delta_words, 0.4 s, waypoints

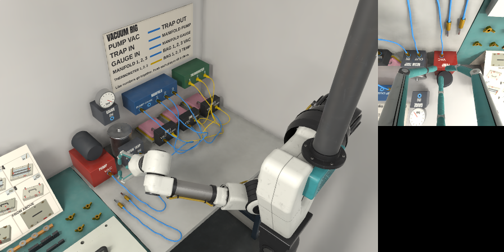R -260 948 879, -55 65 53, -83 -38 -41, 25, tips 0 -19 199, 16 10 199, -17 9 199. Base. Camera 1101, 0 64 77, 100 0 0

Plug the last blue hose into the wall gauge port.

R left 11 down 102 near 73 tipnear 3 ccw 1 tipright 3 close 1t500500500i500500500m500500500
